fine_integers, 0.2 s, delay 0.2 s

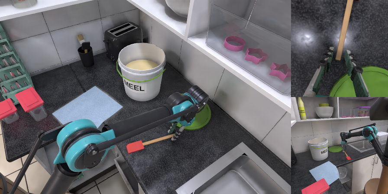R 648 510 908, -27 -16 -95, -51 86 0, 31. Camera 626 -30 1741, -15 66 -73, 98 22 0
64822,50956,90793,7536,-27296,1225,3145

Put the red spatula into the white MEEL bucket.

64823,50954,90802,7536,-27312,1217,28
